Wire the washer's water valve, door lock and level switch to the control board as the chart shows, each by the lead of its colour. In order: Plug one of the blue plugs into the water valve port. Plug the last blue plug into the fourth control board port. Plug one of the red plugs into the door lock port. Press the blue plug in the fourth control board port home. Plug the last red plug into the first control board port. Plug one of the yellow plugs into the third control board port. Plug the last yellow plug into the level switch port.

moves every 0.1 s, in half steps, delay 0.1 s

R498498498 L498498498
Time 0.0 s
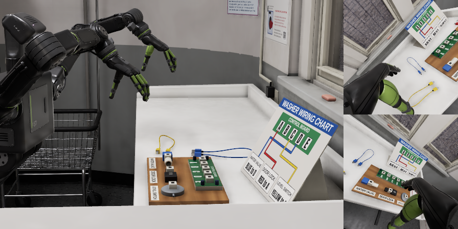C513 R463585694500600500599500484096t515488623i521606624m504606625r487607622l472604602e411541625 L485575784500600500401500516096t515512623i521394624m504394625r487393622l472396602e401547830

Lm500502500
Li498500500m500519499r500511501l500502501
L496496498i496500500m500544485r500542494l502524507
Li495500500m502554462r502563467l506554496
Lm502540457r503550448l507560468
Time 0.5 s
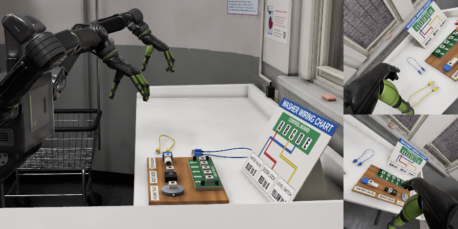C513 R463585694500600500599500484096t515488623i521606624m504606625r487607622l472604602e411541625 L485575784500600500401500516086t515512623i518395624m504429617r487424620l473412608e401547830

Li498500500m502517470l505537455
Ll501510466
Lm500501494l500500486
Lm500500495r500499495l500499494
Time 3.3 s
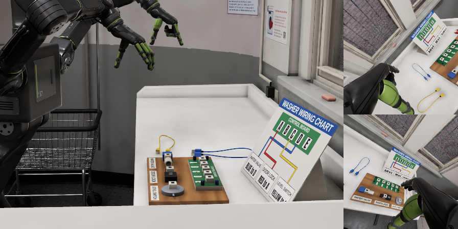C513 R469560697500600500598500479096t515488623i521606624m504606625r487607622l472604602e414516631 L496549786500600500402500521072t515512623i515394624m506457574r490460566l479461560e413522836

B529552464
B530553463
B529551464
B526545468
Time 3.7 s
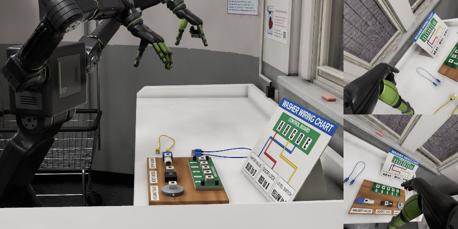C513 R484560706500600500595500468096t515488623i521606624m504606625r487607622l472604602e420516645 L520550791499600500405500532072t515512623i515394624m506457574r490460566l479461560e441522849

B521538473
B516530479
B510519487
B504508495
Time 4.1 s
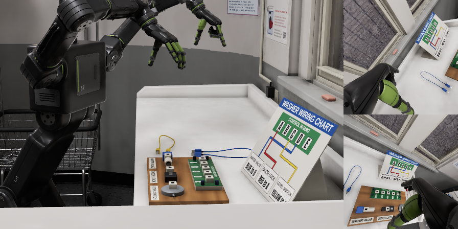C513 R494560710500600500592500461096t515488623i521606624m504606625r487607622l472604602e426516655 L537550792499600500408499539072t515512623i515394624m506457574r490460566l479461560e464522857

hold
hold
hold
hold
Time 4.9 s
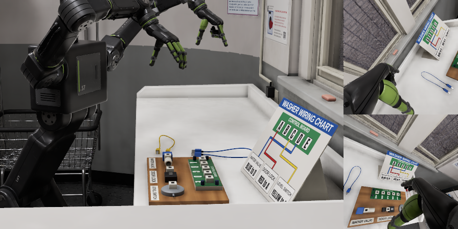C513 R495561711500600500592500461096t515488623i521606624m504606625r487607622l472604602e427516657 L538550793499600500408500539072t515512623i515394624m506457574r490460566l479461560e467522858

R495498497 L493496498
L497498505
L502502518499498502500
R498498500 L504506534
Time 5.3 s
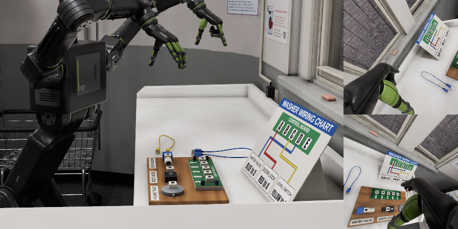C513 R494560710500600500592500461096t515488623i521606624m504606625r487607622l472604602e427516657 L537550793500600500408500539072t515512623i515394624m506457574r490460566l479461560e467523858

L502510549497498505500e489518521
L502514564496498507500
L501522576496498509500e485536531
L499536585493500514500e484546535
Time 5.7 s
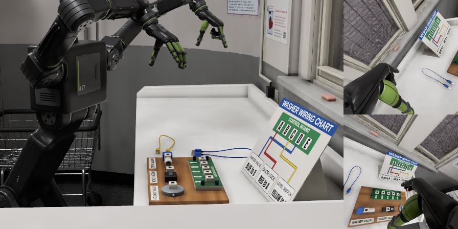C513 R494560711500600500592500461096t515488623i521606624m504606625r487607622l472604602e427516657 L538553805495600497407497537072t515512623i515394624m506457574r490460566l479461560e465527863

L495546586491502515500e485556537
L493560584488506518500e488566536
L491576577486512518500e494576533
L487588561482518519500e499586527
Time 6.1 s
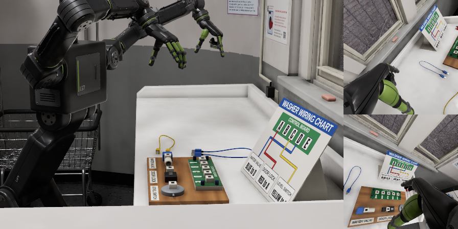C513 R494560711500600500592500461096t515488623i521606624m504606625r487607622l472604602e427516657 L537565823483598489409489541072t515512623i515394624m506457574r490460566l479461560e462540871

L485600539480524519500e506592517
L485608516476530520500
Re503502503 L488612493474532519500e526596496
L495616470473530517500
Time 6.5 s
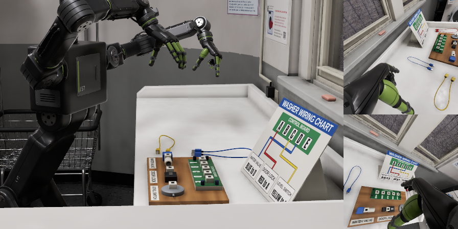C513 R494560711500600500592500461096t515488623i521606624m504606625r487607622l472604602e427517656 L534587830466591477421485559072t515512623i515394624m506457574r490460566l479461560e463560875

L500618442471532518500e545596468
L499616424474532519500e553590456
L499598407477532514500e555576447
L495588392481534513500e558566436
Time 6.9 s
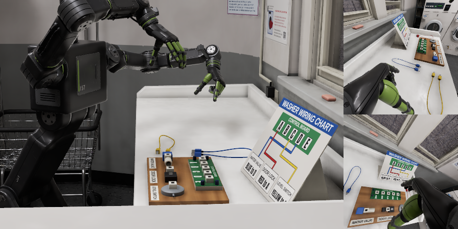C513 R495561711500600500592500461096t515488623i521606624m504606625r487607622l472604602e427516656 L534611817449580470439490578072t515512623i515394624m506457574r490460566l479461560e472579869

L491574385482536509500e560552429
L488562381485536506500e559540423
L485550382489538505500e558530419
L482536387492538500500e554518418
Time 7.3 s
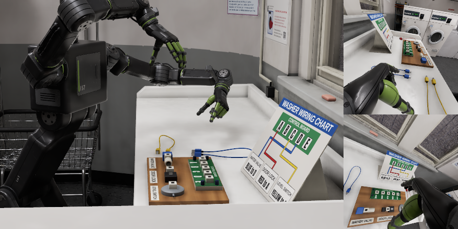C513 R494560710500600500592500461096t515488623i521606624m504606625r487607622l472604602e427516656 L533627792436573476463498593072t515512623i515394624m506457574r490460566l479461560e484591854

L481526393495536497500e548508422
L480518404497532497500e543498425
L481514416499530496500e538494429
L482506428500528494500
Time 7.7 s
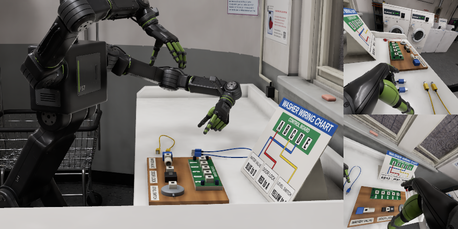C513 R494560710500600500592500461096t515488623i521606624m504606625r487607622l472604602e427516657 L529633771432572491489501599072t515512623i515394624m506457574r490460566l479461560e495594837

L485502440500524494500e526488442
L488500452500520494500
L491498463500516494500e517486461
L491498473501512496500
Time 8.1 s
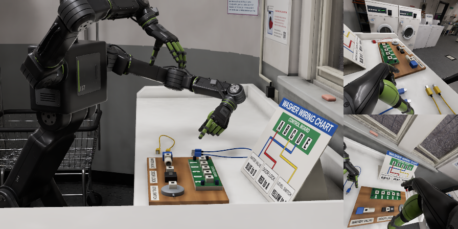C513 R494560710500600500592500461096t515488623i521606624m504606625r487607622l472604602e427516657 L527634759434575504506501600072t515512623i515394624m506457574r490460566l479461560e501591825

L494498485501506498500
hold
hold
hold
hold
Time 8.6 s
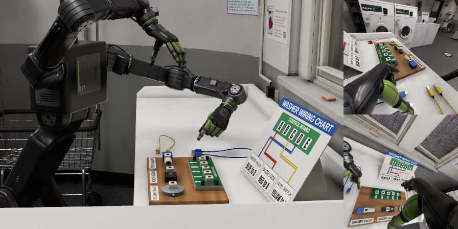C513 R494560711500600500592500461096t515488623i521606624m504606625r487607622l472604602e427516657 L526634757436576507510500599072t515512623i515394624m506457574r490460566l479461560e502590821

L496496499
L493494498
hold
hold
hold
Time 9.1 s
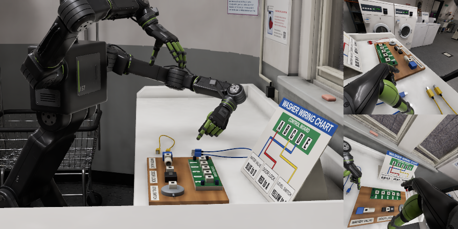C513 R494560711500600500592500461096t515488623i521606624m504606625r487607622l472604602e427516657 L526634757436576507510500599072t515512623i515394624m506457574r490460566l479461560e502590822

L498506499t500492502i500507502
L496514499t500488502i500511502
L494522500500498500500t500488501i500513501
L494528500500496498500t500490500i500511500
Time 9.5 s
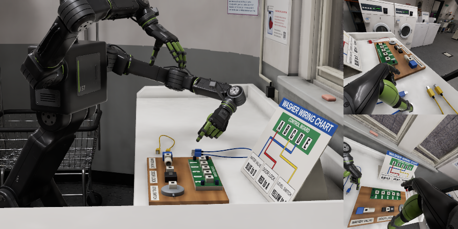C513 R494560711500600500592500461096t515488623i521606624m504606625r487607622l472604602e427516657 L526636757435576507510500599058t515503625i515404626m506457574r490460566l479461560e502591821

L496530499t500491499i500510499
L498530500500498500500t500490500i500511500
L500530500500496500500t500489500i500512500
L498532500t500489500i500512500
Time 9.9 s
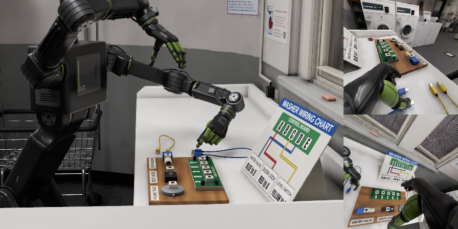C513 R494560711500600500592500461096t515488623i521606624m504606625r487607622l472604602e427516657 L526643757436576505508500600039t515491625i515418625m506457574r490460566l479461560e501594821

L496524499t500490500i500512500
L496514499t500491500i500505500e501500496
L496506501500498500500t500491500i500505500
Lt500493498i500510498r500500499l500500499
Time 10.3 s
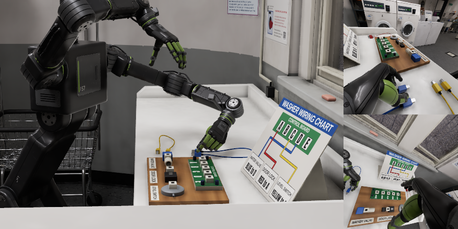C513 R494561710500600500592500461096t515488623i521606624m504606625r487607622l472604602e427517657 L525648757435576504507500600020t515478625i516430626m506457574r490460566l479461560e501596820

Lt500497500i500503500r500499500
L498496499t501490497i501510497m500500499r500500499
Lt500500501i500497501m500500501r500500501
Li499496501l501500501
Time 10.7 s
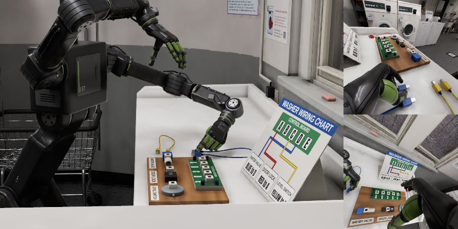C513 R494560711500600500592500461096t515488623i521606624m504606625r487607622l472604602e427517657 L525648757435576504506500600007t516469623i516439624m506457573r490460565l478461559e501596820

L498498499
L498502499
L497506497
L497512497
